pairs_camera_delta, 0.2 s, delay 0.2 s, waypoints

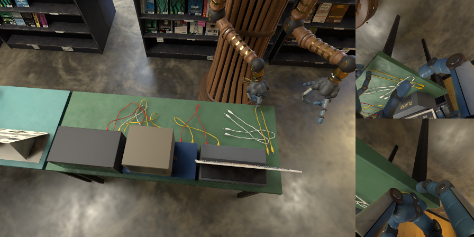R 526 -98 1403, 24 74 62, 96 -11 -24, 0, tips 0 17 152, 17 0 179, 0 -24 111, -22 -3 181. L 766 -85 1231, -18 61 77, 98 19 7, 26, tips 0 22 163, 146 0 157, 0 -23 163, -144 0 159. Base. Camera 2061, -3 -41 -91

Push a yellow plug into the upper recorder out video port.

R: position x=+1 y=-8 z=+10 rotation rx=-7.8 ry=-0.7 rz=+0.5 thumb thumb_x=+0 thumb_y=+2 thumb_z=-1 index index_x=+0 index_y=+0 index_z=+0 middle middle_x=+0 middle_y=-2 middle_z=+2 ring ring_x=+12 ring_y=-4 ring_z=-5 | L: position x=+1 y=+0 z=+0 rotation rx=+0.4 ry=-0.1 rz=+0.0 grip=+1 thumb thumb_x=+0 thumb_y=+0 thumb_z=+0 index index_x=+1 index_y=+0 index_z=+0 middle middle_x=+0 middle_y=+0 middle_z=+0 ring ring_x=-2 ring_y=+0 ring_z=-2 | base forward=+0 left=+1 turn_left=+0.0
